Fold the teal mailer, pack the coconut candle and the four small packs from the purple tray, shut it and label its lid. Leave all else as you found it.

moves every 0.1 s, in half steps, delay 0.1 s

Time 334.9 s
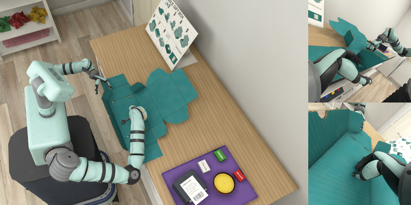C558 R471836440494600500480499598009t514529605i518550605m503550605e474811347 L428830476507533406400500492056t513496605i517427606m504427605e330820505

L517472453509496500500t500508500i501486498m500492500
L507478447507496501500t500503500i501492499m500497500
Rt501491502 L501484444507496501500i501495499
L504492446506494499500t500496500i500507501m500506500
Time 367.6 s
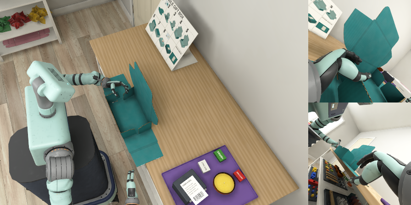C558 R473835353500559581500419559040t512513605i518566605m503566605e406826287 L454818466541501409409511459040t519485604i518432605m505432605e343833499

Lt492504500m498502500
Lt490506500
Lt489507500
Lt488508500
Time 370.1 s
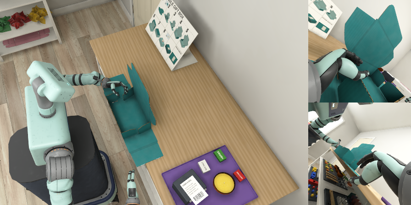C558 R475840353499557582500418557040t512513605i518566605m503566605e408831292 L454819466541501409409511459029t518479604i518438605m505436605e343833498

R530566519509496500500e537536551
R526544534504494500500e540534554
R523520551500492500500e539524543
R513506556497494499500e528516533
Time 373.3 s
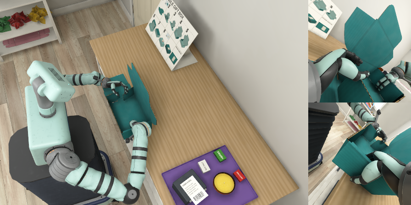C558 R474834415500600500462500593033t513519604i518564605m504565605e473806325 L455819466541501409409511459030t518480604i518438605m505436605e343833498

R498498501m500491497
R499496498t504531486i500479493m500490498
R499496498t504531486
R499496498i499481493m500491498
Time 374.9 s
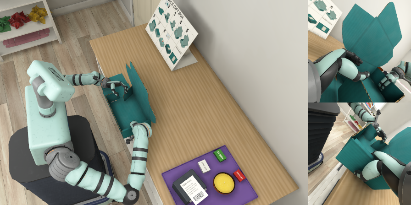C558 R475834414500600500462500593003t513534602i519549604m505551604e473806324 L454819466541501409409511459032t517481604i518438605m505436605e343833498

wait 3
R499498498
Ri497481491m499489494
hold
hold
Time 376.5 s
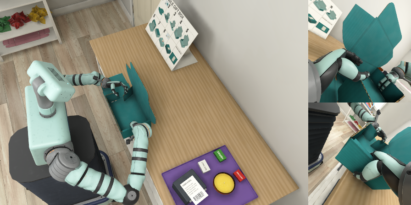C558 R475834414500600500462500593012t513529603i520554605m504555604e473806323 L454819466541501409409511459032t517481604i518438605m505436605e343833498

Rt500495500
Rt500495501i499501500m500500501
R504496494497500499500t500490501i498506500m500506501
R510494484495500498500t500487501i498510500m500509501
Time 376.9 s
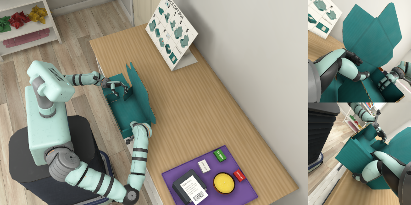C558 R475834413500600499462501593020t513524604i519556605m504557605e473805323 L454819466541501409409511459032t517481604i518438605m505436605e343833498

R508500485
R504510494502500499500i499506500m500506500
R502518499508500503500m500502500
R501522502515500508500
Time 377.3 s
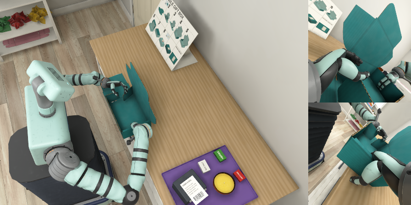C558 R476834412500600502462498593040t513513604i518565605m504566605e473805322 L454819466541501409409511459031t517481604i518438605m505437605e343833498

R500524500514500506500
hold
hold
hold
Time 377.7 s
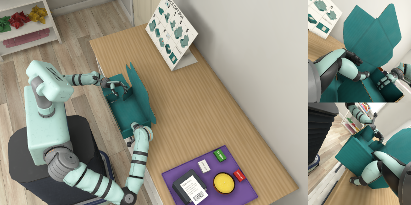C558 R476835413498600506462493592040t513513604i517566605m504566605e471808321 L454819466541501409409511459031t517481604i518438605m505437605e343833498

hold
hold
L502496499t495504500i500498500m499499500
L503488501
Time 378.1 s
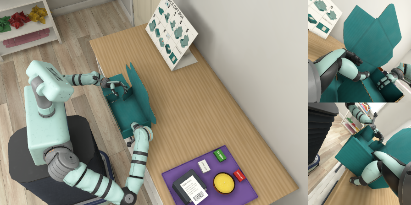C558 R476835413498600506462494592040t513513604i517566605m504566605e471808321 L454818466541501409409511459032t516482604i518437605m505437605e343833498

L503482501t497509500i500493500m499493500
Rt500503500i500498500m500497500 L497478504t499504500i500498500m499498500
R500506500498498501500t500504500m500499500 L484466521t499508500i500494500m499493500
R498500505493496499500t500511499i500494500m500497500 L468458543t500511500i500490500m500490500
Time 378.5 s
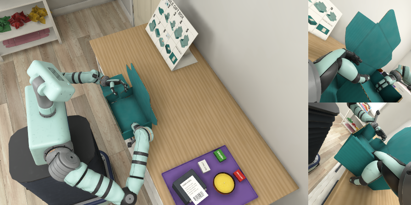C558 R476836413499600504461496592036t513516604i517564605m504564605e471808321 L452812470541501409409511459046t513490604i518432605m503431605e342830502

R496494511492496497500t500504500i500496500m500496500 L460470558t500516500i500485500m500485500
R496490511492498497500t500503500i500496500m500495500 L455488563501500497500t500505501i500496501m500499500
R496490506t500502501i500496500m500495500 L446504558517500489500t500501500i500499500m500499500
Ri500496500m500495500 L438514551534502483500t500501500i500499500m500498500
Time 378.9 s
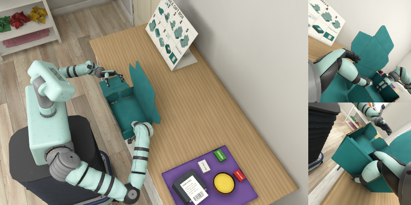C558 R476835415500600500460500592027t513520604i517560605m504559605e474805325 L443811482542505409410516460063t513499605i518423606m504425605e333827499

Rt500497500i500496500m500495500 L434524542549502478500
Ri500496500m500495500 L433530536560502472500t500499500i500500499m500500499
Ri500496500m500495500 L431534532562504471500t500493500i500504500m500504500
R499500498i500496500m500495500 L428534531563504470500t500499500i500501500m500502500
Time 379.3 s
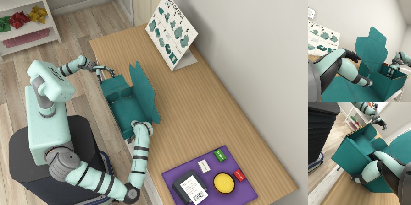C558 R476834415500600500460500592024t513518604i517555605m504554605e474805325 L429818491544533416416547474063t513498605i518423605m504423605e327829490

R499510498i500496500m500495500 L429532533563504470500t500496500i500504500m500504500
R497518499i500496500m500495500 L430534530563504470500t500497500m500502500
R496514497i500496500m500495500 L430536530563504470500t501487500i500510500m500505500
Ri500496500m500495500 L429536533563504473500t500498500i500502500
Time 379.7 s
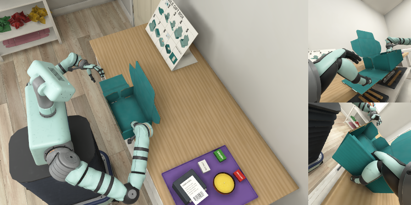C558 R476836415500600500460500592019t513517604i517550605m504547605e473807325 L412827501555559441431572508050t513491605i518429605m504427605e323830481

Ri500496500m500495500 L429536533563504473500t500497500i500505500m500505500
Ri500495500m500495500 L435534530558504473500t499498500i500504500m500505500
R500506496i500495500 L460522518537504484500m500505500
Ri501494500 L485508505515502495500t500500499i500501500m500501500
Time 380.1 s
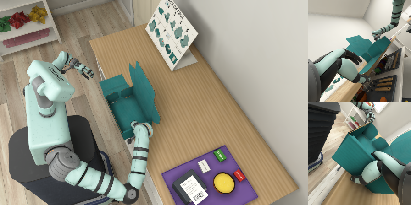C558 R476836415499600501460499592015t513517604i517548606m504542605e473807325 L401834507564566461444575534043t513488605i518433606m504432605e320831476

Rt500504500i500494499 Lt501493499i500505499m500503499
Rt501514498i500490496m500497498 L501498497t500499500i500501500m500502500
Rt502524494i499485492m500493496 Lt500493500i500505500m500503500
Rt503526491i499482490m500492495 Lt500502500i500499500m500501500
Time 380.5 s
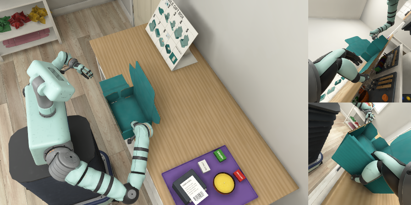C558 R476837415499600500460499592005t513523604i518541604m504541604e473807325 L401834507564566461444575535038t513485604i518436605m504434605e320831476

Rt504530487i499485491m501490494 L507512501499502498500i500499500
R499506498t504531486i498485491m502490494 L521542505496506496500t500503500m500499500
R499508498t504533484i499482490m503487493 L530564510495508494500
L530568512497508495500
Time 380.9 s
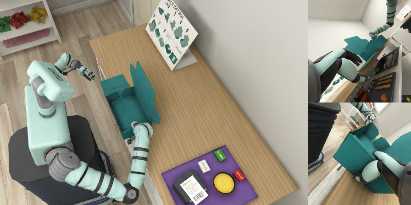C558 R476837415500600500460500592003t513524604i517540603m502540604e473807325 L405842508564563457447577535040t513487604i518435605m504434605e326834478

L537556506497508495500
L547534495495508494500
L550518484495510494500
L548512476497512495500e543520505
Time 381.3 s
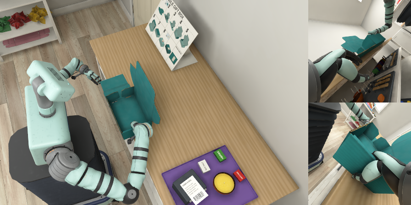C558 R476837415500600500460500592003t513524604i517539603m503540604e473807325 L415852507564558450454582535040t513487604i518435605m504434605e336838482

L539498476499510498500e532514502
L526474480500506500500
L515450486500504500500
L506432490499502498500
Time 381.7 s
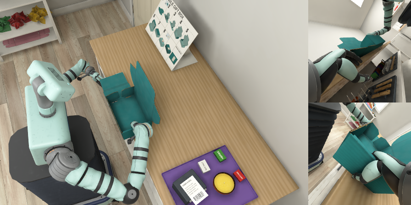C558 R476837415500600500460500592003t513524604i517539603m503540604e473807325 L421847503562557446457582537040t513487604i518435605m504434605e340840483

L503422492
L504420494
L511418486500504500500
L519416470504510504500m500500501e505488533
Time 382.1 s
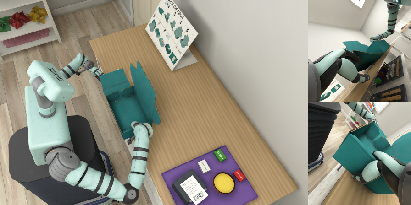C558 R476837415500600500460500592003t513524604i517539603m503540604e473807325 L422830501561557445458582538040t513487604i518435605m504435605e337837487

L524416459513514512500e512482546
L529418450517512516500
L533420441522508522500
L538424429531502531500
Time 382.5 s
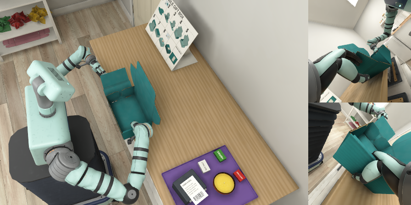C558 R476837415500600500460500592003t513524604i517539603m503540604e473807325 L428813491548572449451570552039t513487604i518435605m504435606e340830499

L547438420532508529500m499498500
L556462416525526519500
L559486417526534521500e620434583
L556504420538530528500m500498499e635418573
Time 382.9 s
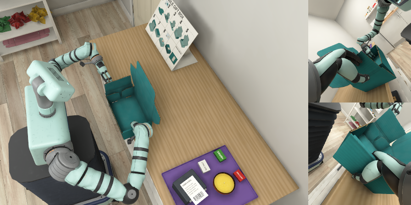C558 R476837415500600500460500592003t513524604i517539603m503539604e473807325 L439805473525589462450545574040t513487604i518435605m503434606e358815521

L546524435551520530500e632404559
L532542457556512532500e619410537
L524554481547506526500i500498500
L523560502523502511500m500501500
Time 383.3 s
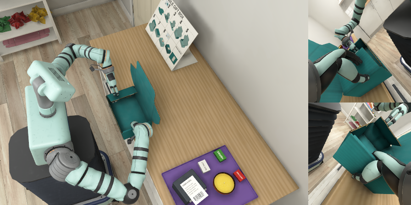C558 R476837415500600500460500592003t513524604i517539603m503539604e473807325 L446814464501600497454503589040t513487604i518436605m503433605e383797529

L521562510i500498500
L513560509
L510560506m500501501
L507562505i500501500e487548479
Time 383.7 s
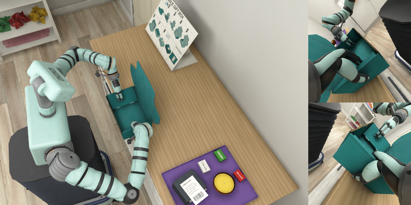C558 R476837415500600500460500592003t513524604i517539603m503540604e473807325 L449828466500600499454501589041t513487604i518433605m503433605e383806526

L504546503t500495500i500500501m500499500e491538482
L501520502m500499500
Lt500495500
Lt501490498i500510498m500506499
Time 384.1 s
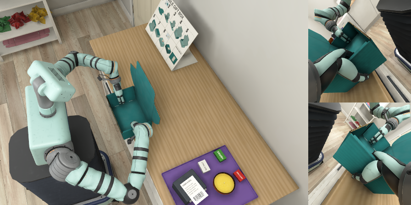C558 R476837415500600500460500592003t513524604i517539603m503539604e473807325 L450834467500600499454501589039t513483604i518432606m503432605e381810524

Lt502477493i499520495m501512497
Lt503468487i499527492m501516496
Li499520494m500510498
Rt503534483i499484490 L499496498t503468486i500519494m500508499
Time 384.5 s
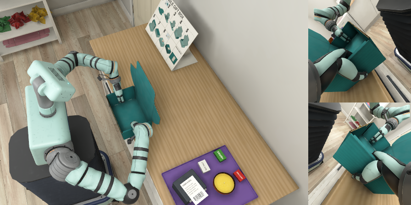C558 R476837415500600500460500592003t513523604i517539603m503539604e473807325 L450835467500600500454501589020t513477603i517445604m504443603e381810524

L498496501t504467486i500518494m500507499
L498496501t504468485m500508498
L497496499t504469485i499517493m500508498
Ri499484491m501489494 Lt503471485m500507498
